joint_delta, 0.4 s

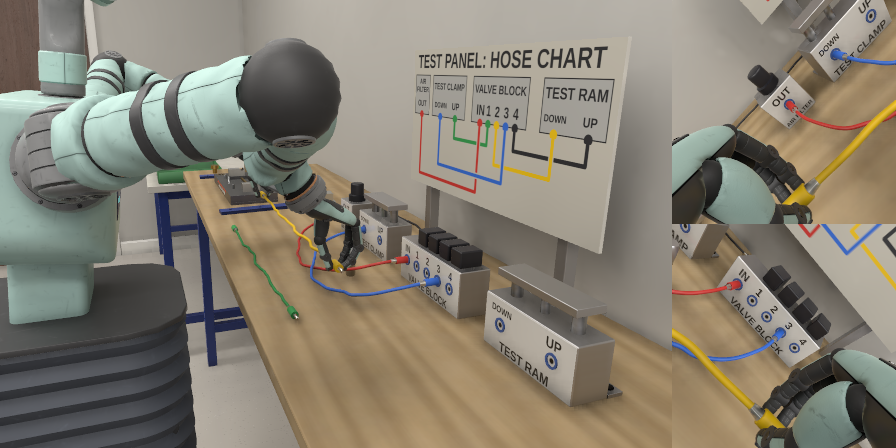R joints 97 73 -94 141 75 -86 124, 402 -162 116, 1 -1 -100, 100 0 1, 8, tips 13 26 105, 21 47 105, 5 47 105. L joints 9 114 -17 129 77 -44 69, 402 385 113, 1 -1 -100, -100 0 -1, 9, tips 12 -26 105, 20 -47 105, 5 -47 105. Torso joints 259. Base. Camera 129 -926 411, 32 91 -27, 94 -33 0

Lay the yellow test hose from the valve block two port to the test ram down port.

R508495500510508484518492t502520492i498491496m499492496 L498535478504480549508491t502480493i498508497m499507497 B559447503
